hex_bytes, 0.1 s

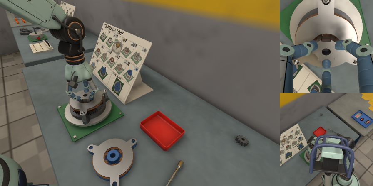R -207 370 440, 0 100 0, -93 0 36, 33, tips 0 -25 145, 21 12 145, -21 12 146. Base. Camera 465, 2 62 78, 100 -3 0

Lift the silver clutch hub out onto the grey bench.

7F88007B6800800800DE9800800800800800800800800800800800800
